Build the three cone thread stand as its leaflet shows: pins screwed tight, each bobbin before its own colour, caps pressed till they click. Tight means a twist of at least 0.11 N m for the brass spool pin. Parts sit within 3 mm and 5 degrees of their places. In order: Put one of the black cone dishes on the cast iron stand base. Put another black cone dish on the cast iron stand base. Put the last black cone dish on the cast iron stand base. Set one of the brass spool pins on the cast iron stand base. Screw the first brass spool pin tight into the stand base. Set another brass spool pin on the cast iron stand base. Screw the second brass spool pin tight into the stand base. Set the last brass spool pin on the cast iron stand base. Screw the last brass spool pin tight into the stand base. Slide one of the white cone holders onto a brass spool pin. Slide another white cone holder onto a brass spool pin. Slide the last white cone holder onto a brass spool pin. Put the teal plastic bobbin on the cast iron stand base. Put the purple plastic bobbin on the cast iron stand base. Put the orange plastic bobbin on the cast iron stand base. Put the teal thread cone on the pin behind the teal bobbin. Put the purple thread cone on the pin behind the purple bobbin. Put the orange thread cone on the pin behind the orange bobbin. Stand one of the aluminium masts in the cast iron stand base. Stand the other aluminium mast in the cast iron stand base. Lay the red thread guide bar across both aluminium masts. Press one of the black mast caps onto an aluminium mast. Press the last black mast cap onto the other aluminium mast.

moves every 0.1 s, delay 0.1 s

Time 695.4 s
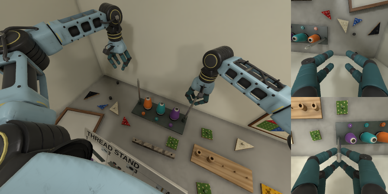C550 R560606337498600500411498545005t518489629i519510629m481504631r481494631e594556268 L469587379501600500407501537029t519523631i519478631m481478631r481522631e419539321 E528550

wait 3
R501501499t500515493i501476485m500473482r500527482
R501500498t500505498i500491496m500490495r500510495
Rt500499500i500501500m500501500r500499500
Rt500497500i500503500m500503500r500497500
Rt500495500i500504500m500505500r500495500
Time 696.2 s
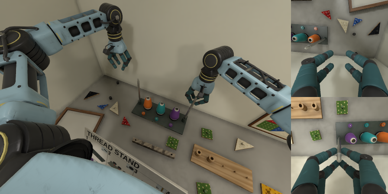C550 R560606337498600500410498545009t518487630i519512629m481506631r481492631e594556267 L469587379501600500407501537029t519523631i519478631m481478631r481522631e419539321 E528550

Rt500491501i500509501m500513500r500489500
Rt500493501m500512500
Rt500498501i500504501r500492500
Rt500498501i500504501m500507500r500493500
hold
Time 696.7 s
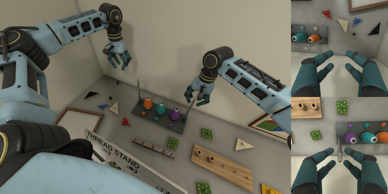C550 R560606337498600500411498545024t518479631i519520631m481519631r481481631e595556267 L469587378501600500407501537029t519523631i519478631m481478631r481522631e419539320 E528550

hold
hold
Ri500501500
hold
hold
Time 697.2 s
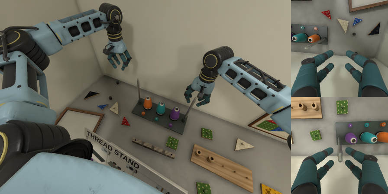C550 R560606337498600500411498545028t518478631i519522631m481522632r481477631e595556267 L469587378501600500407501537029t519523631i519478631m481478631r481522631e419539320 E528550

hold
R500492498
R500483498
R500470498
R501463496500501500500t500499500m500501500
R507465487500505500500
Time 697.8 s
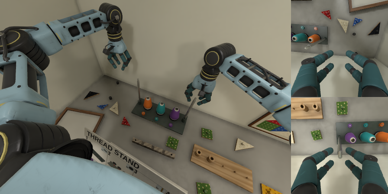C550 R560600337498600501411498545028t518478631i519522631m481522632r481477631e594553268 L469587378501600500407501537029t519523631i519478631m481478631r481522631e419539320 E528550

R515473476500511500500i500501500r500499500
R522484464500516500500e532496477
R525493455499520500500t500499500i500502500m500501500e538499468
R526500449499522500500i500501500r500499500e539503463
R526503446499524500500t500499500i500501500m500502500r500499500
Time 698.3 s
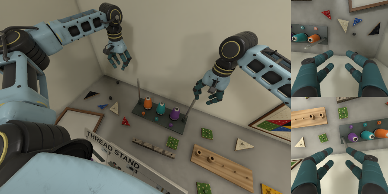C550 R566592327498600502419498559031t518476631i519524631m481523632r481477631e606551259 L469587378501600500407501537029t519523631i519478631m481478631r481522631e419539320 E528550

R527505445499524500500t500499500i500501500
R527505445498524500500t500499500r500499500
R528505445498524500500i500501500r500499500
R528505446498524500500t500499500i500502500m500501500r500498500
R529505447499524500500i500501500
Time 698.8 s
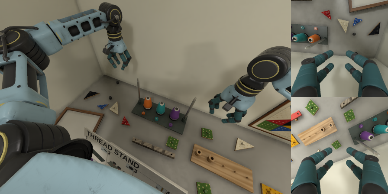C550 R577593307499600502442498581034t518475631i519525631m481525632r481475631e620554241 L469587379501600500407501537029t519523631i519478631m481478631r481522631e419539321 E528550

R529505447499524500500t500498500i500501500
R529505447499524500500i500501500
R528506446498524500500m500501500r500499500
R527511447498523500500i500501500
R527517447499521500500t500499500i500501500m500502500r500499500
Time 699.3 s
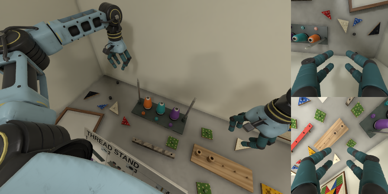C550 R589595288500600502470498595037t518473631i519526631m481526632r481474631e627555219 L469587379501600500407501537029t519523631i519478631m481478631r481522631e419539321 E528550

R526523448499520500500i500501500
R526526447499519500500i500501500r500499500
R525528447499519500500i500501500
R524529446499519500500t500499500i500501500r500499500
R525529447499518500500i500501500
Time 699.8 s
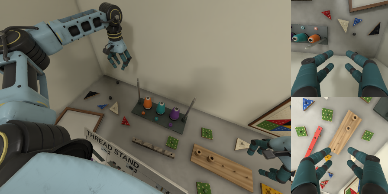C550 R599604269500600501496499600039t518472631i519527631m481528632r481473631e625553193 L469587379501600500407501537029t519523631i519478631m481478631r481522631e419539321 E528550

R525528447499518500500i500501500m500501500r500498500
R525528448500518500500i500501500
R525527448500518500500t500499500i500502500m500502500
R525525449500518500500
R526524448500518500500t500499500r500499500e469483461
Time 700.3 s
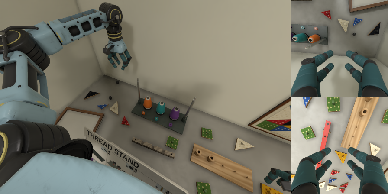C550 R610616249500600501521499598041t518471631i519529631m481529632r481471631e616546172 L469587379501600500407501537029t519523631i519478631m481478631r481522631e419539321 E528550

R525525448499519500500
R524528449500518500500
R521533455500515500500
R516537462500511499500
R511539472
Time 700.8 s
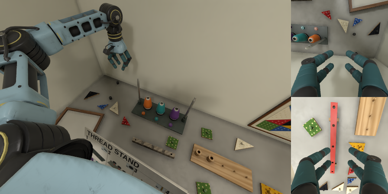C550 R620627231499600501543499590043t518471631i519530631m481529632r481470631e606541161 L469587379501600500407501537029t519523631i519478631m481478631r481522631e419539321 E528550

R507537480
R504531487499501500500
R502524492
R500515495
R500508497
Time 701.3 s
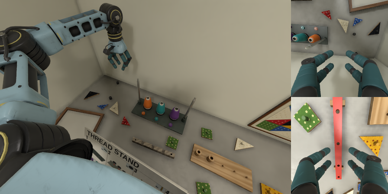C550 R623640224500600500546500589043t518471631i519530631m481529632r481470631e608541163 L469587379501600500407501537029t519523631i519478631m481478631r481522631e419539321 E528550

hold
hold
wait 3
R499500500
R499500501
hold
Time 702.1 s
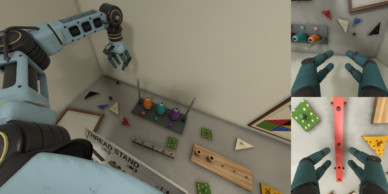C550 R623642224500600500546500589043t518471631i519530631m481529632r481470631e609541163 L469587379501600500407501537029t519523631i519478631m481478631r481522631e419539321 E528550

hold
R499499500
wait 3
R499502498
R499504497t500502499i500498499m500497499r500502499
R499508496t500501500i500499500m500499500r500501500
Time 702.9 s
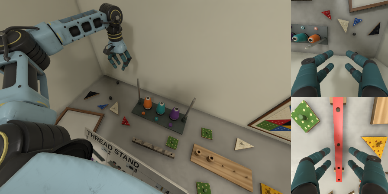C550 R623642224500600500546500589043t518471631i519530631m481529632r481470631e609542164 L469587379501600500407501537029t519523631i519478631m481478631r481522631e419539321 E528550

R499511496
R499514497t500504499i500494499m500494499r500506499
R500515498t500502500i500497500m500498500r500503500
R500514499t500505499i500492499m500491498r500508498
R499512499t500499500i500501500m500499500r500500501
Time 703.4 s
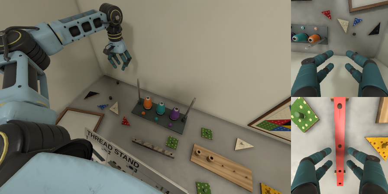C550 R622647224500600500546500589035t518474631i519525630m481525631r481475631e611543166 L469587379501600500407501537029t519523631i519478631m481478631r481522631e419539321 E528550

R499509498t500500501i500501500m500501500r500499500
R499507499t500499501i500502501
Rr500499500
R499502499
hold
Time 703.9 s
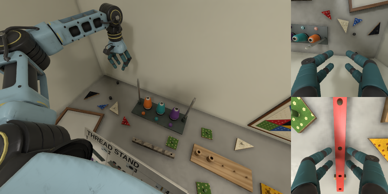C550 R622650223500600500546500589035t518474631i519525631m481525631r481475631e612544167 L469587379501600500407501537029t519523631i519478631m481478631r481522631e419539321 E528550

hold
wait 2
R500501500t500503499i500496499m500497500r500503500
R501501501t500508498i500489497m500490498r500510498
Rt500503499i500496499m500496499r500504499
Rt500499501i500501501m500501501r500499501
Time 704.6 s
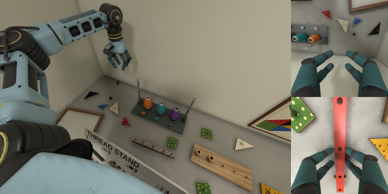C550 R623650224500600500546500589023t518480630i519519630m481519630r481480630e612544167 L469587379501600500407501537029t519523631i519478631m481478631r481522631e419539321 E528550

R500500500t500497501i500504501m500504501
Rt500503501i500497501m500497501r500503501
Rt500505500
Rt500505500r500505500
Rt500505500i500495500m500495500r500506500
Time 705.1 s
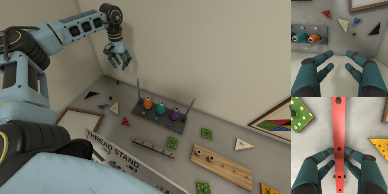C550 R623650224500600500546500589021t518482632i519518632m481519632r481482632e613544167 L469587379501600500407501537029t519523631i519478631m481478631r481522631e419539321 E528550

R499500499t500508497i500488495m500488495r500513495
Rt500516493i500475488m500475488r500525488
Rt500523488i500466480m500466480r500534480
Rt500522489i500467481m500467481r500533481
Rt500521490r500532482
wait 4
R500498500
R500497500
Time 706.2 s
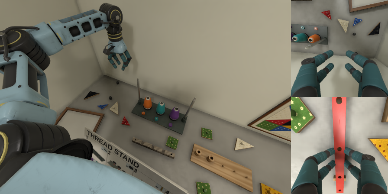C550 R623651224500600500546500589017t518484630i519517631m481517631r481484631e613544167 L469587379501600500407501537029t519523631i519478631m481478631r481522631e419539321 E528550

R500496499
R499494499e496501495
R499492499
R499490499
R499489499
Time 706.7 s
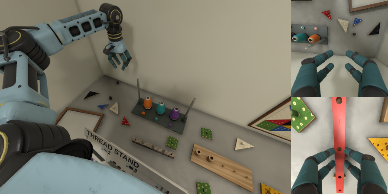C550 R623648224500600500546500589017t518484630i519517631m481517631r481484631e611544166 L469587379501600500407501537029t519523631i519478631m481478631r481522631e419539321 E528550

R500488499
R500489499
R500490500
R499491500
R499493500
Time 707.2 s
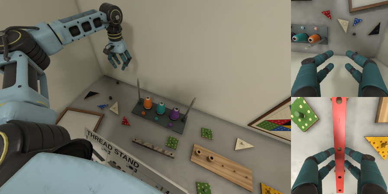C550 R623644224500600500546500589017t518484630i519517631m481517631r481484631e609542164 L469587379501600500407501537029t519523631i519478631m481478631r481522631e419539321 E528550

R499494499
hold
hold
hold
hold
R499494502
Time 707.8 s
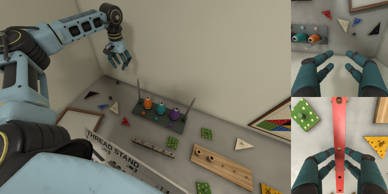C550 R623643224500600500546500589017t518484630i519517631m481517631r481484631e609542163 L469587379501600500407501537029t519523631i519478631m481478631r481522631e419539321 E528550

R498487505
R497478509
R495471512
R495465515
R494461518
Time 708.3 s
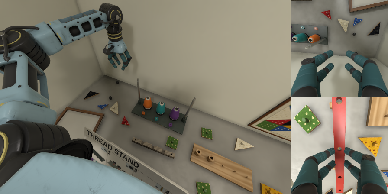C550 R622635227500600500546500589017t518484630i519517631m481517631r481484631e607541162 L469587379501600500407501537029t519523631i519478631m481478631r481522631e419539321 E528550

R494459521
R493459524
R491460526t500520491
R490461528
R489463530
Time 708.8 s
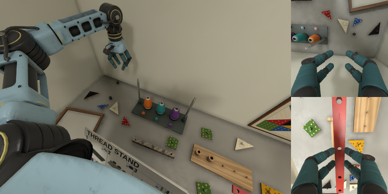C550 R619619236500600500546500589017t518484630i519517631m481517631r481484631e609542163 L469587379501600500407501537029t519523631i519478631m481478631r481522631e419539321 E528550

R487466532
R485470534
R484474535500499500500
R482477537
R481479539
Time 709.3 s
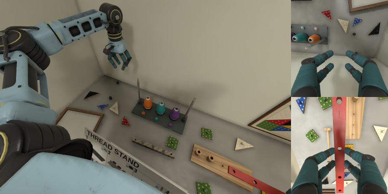C550 R613608249500600500546500589017t518484630i519517631m481517631r481484631e617546173 L469587379501600500407501537029t519523631i519478631m481478631r481522631e419539321 E528550

R480480541501499500500
R480480541
R479480541500499500500
R479479541500499500500e518510554
R478478541
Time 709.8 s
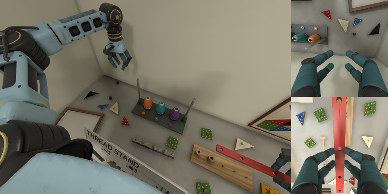C550 R605600265500600500545500589017t518484630i519517631m481517631r481484631e625552191 L469587379501600500407501537029t519523631i519478631m481478631r481522631e419539321 E528550

R479478541501498500500
R480479540
R480480540
R479482539500499500500
R476484538
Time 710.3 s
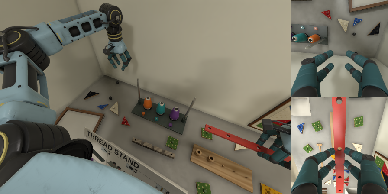C550 R597593281500600500543500590017t518484630i519517631m481517631r481484631e627554212 L469587379501600500407501537029t519523631i519478631m481478631r481522631e418539321 E528550

R473487537
R471489536
R469493535e489496547
R468496534e487491545
R467498534t500519492i500466480m500467481e486487542
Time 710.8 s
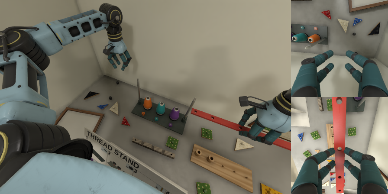C550 R586589295500600499543501590017t518484630i519517631m481517631r481484631e624553231 L469587379501600500407501537029t519523631i519478631m481478631r481522631e418539321 E528550

R466499533e483489541
R464499533e481492541
R463501532
R463501533
R464501533
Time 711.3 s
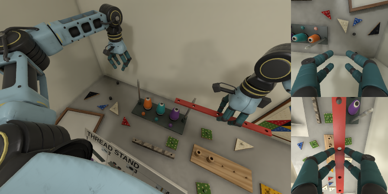C550 R572590308501600499543501590017t518483630i519517631m481517631r481484631e616550248 L469588379501600500407501537029t519523631i519478631m481478631r481522631e418539321 E528550

R465500534
R465499533
R465499533
R464499532
R464499532
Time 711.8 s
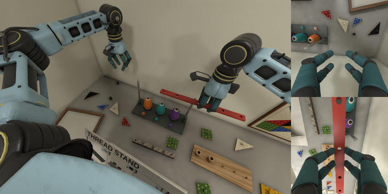C550 R558589322501600499543501590017t518483630i519517631m481517631r481484631e603549261 L469588379501600500407501537029t519523631i519478631m481478631r481522631e418539320 E528550

R464500532
R464500532
R465500531
R468499529
R470499528
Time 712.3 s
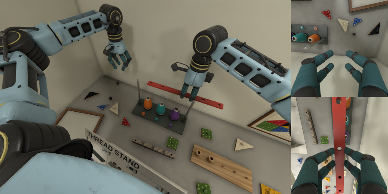C550 R544590334500600498543501590017t518483630i519517631m481517631r481484631e587548272 L469588378501600500407501537029t519523631i519478631m481478631r481522631e419539320 E528550

R469502531
R468505533
R471509529
R478512521
R487513512
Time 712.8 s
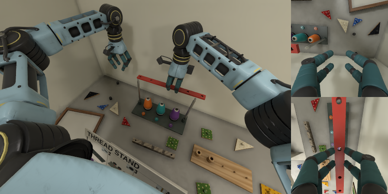C550 R532592345500600498543501590017t518483630i519517631m481517630r481484631e566547277 L469588378501600500407501537029t519523631i519478631m481478631r481522631e419539320 E528550

R495513505
R499510501
hold
hold
hold
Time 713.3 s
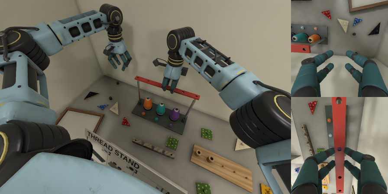C550 R531596347500600499543500590017t518483630i519517631m481517630r481484631e562548277 L469588378501600500407501537029t519523631i519478631m481478631r481522631e419539320 E528550

R501499498
hold
hold
hold
R501499497
R502499496
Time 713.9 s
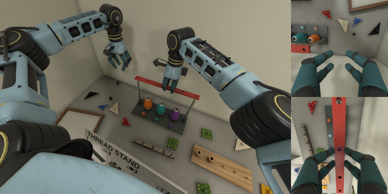C550 R531596348500600500543500590017t518483630i519517631m481517630r481484631e562548277 L469588378501600500407501537029t519523631i519478631m481478631r481522631e419539320 E528550

hold
hold
hold
hold
R500499497
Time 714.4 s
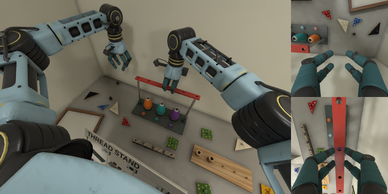C550 R531595347500600500543500590017t518483630i519517631m481517630r481484631e563548277 L469588378501600500407501537029t519523631i519478631m481478631r481522631e419539320 E528550

R499499497
hold
R500500497
hold
R500501498
R500502498
R500502498
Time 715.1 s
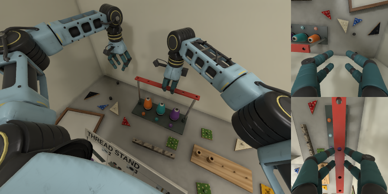C550 R531596347500600500543500590017t518483630i519517631m481517630r481484631e563548277 L469588378501600500407501537029t519523631i519478631m481478631r481522631e419539320 E528550

R500502497
R500502497
R501503497
hold
R501502497
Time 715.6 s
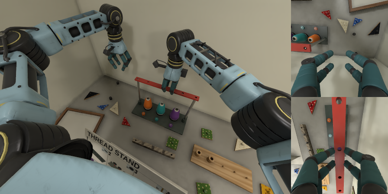C550 R531597347500600500543500590017t518483630i519517631m481517630r481484631e564549277 L469588378501600500407501537029t519523631i519478631m481478631r481522631e419539320 E528550

hold
R500501497
hold
hold
R501500498
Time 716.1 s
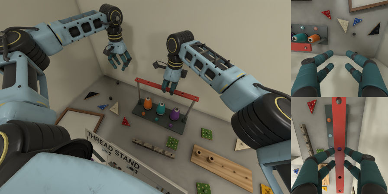C550 R531598347500600500543500590017t518483630i519517631m481517630r481484631e564550277 L469588378501600500407501537029t519523631i519478631m481478631r481522631e419539320 E528550

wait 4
R500500497
R500501497
R501502498
R501503498
R501504498
R501505498
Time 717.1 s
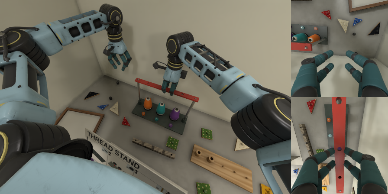C550 R531599347500600500543500590017t518483630i519517631m481517630r481484631e564550277 L469588378501600500407501537029t519523631i519478631m481478631r481522631e419539320 E528550

R501505498
R501504498
R501504498501500501500
hold
R501502497
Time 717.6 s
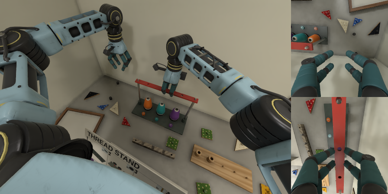C550 R531601347500600500543500590017t518483630i519517630m481517630r481483631e565551277 L469588378501600500407501537029t519523631i519478631m481478631r481522631e419539320 E528550

R501502497
R501503498
hold
hold
hold
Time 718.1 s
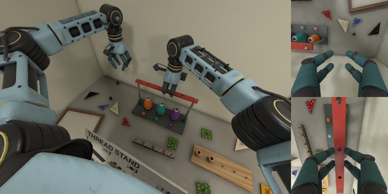C550 R531601347499600501543500590017t518483630i519517630m481517630r481483631e565552278 L469588379501600500407501537029t519523631i519478631m481478631r481522631e419539321 E528550

R500502498
R500501498 L501499499
R501500498
Rt500514495i500474486m500474487r500525487
R501499498t500505499i500490497m500491497r500509497
Rt500499500i500501500m500501500r500499500
Rt500497500i500503500m500503500r500497500
Rt500497500i500504500m500504500r500497500
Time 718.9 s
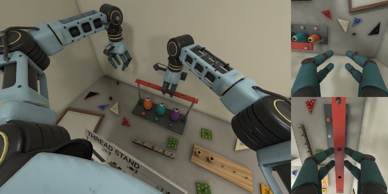C550 R531601347499600500543500590022t518481631i519519631m481519631r481481631e565551277 L469588379501600500407501537029t519523631i519478631m481478631r481522631e419539320 E528550

hold
hold
Rt500499500i500502500r500498500
Rt500494500i500506500m500506500r500494500
Rt500494500i500506500r500494500
Rt500495500r500495500
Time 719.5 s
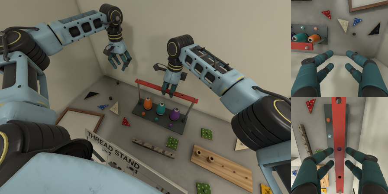C550 R531601347499600500543500590032t518476631i519524631m481524631r481476631e565551277 L469588378501600500407501537029t519523631i519478631m481478631r481522631e419539320 E528550

hold
hold
hold
R501493497e499493500 L497504499e502499501
R501486496 L494509499i500499500e497506499
R502475494 L489517500
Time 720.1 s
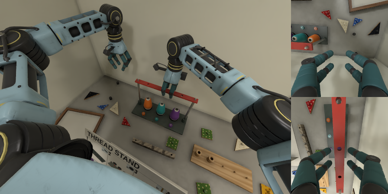C550 R531599347500600500543500590039t518473631i519527631m481527631r481473631e565550277 L468589379501600500407501537029t519523631i519478631m481478631r481522631e419538320 E528550

R503468492500499500500 L485523500
R511470489500494500500 L480529501
R520477485500488500500t500501500i500499500m500499500r500502500 L478532501t500501500m500499500r500501500
R531486482500482500500r500501500 L476535500
R538492479500478500500 L476536500i500499500
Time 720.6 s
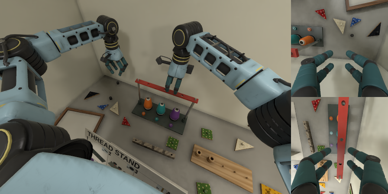C550 R536589343500600501534499594038t518473631i519527631m481527631r481473631e574545276 L462600379501600500407501537030t519523631i519477631m481477631r481523631e415543318 E528550

R542495478499476500500 L474537500
R543496478499475500500r500501500 L474538499m500499500r500501500
R543498478499475500500t500504499i500494499m500494499r500507499 L473538500
R543499478499475500500t501500500i500500501m500500501r500501500 L474538501t500501500
R544499477499475500500t500504499i500494499m500495499r500506498e537501478 L476538502
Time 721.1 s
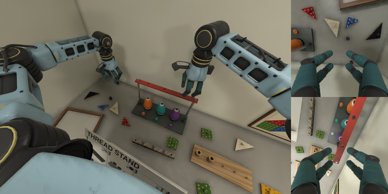C550 R552588336499600501502499600033t518475631i519524631m481524631r481477631e590547270 L451615380501600500407501537032t519524631i519476631m481476631r481524631e410548316 E528550

R544498476500475500500t500500501i500499500m500500501r500501500 L479538502e499508499
R544498476500475500500i500501500r500498500 L482539501
R543498476499475500500i500500501m500499500r500499500 L485540500
R542500477499475500500i500501501m500501500r500498501 L487540499
R542500478499475500500t500501500m500500499r500500501 L490539499
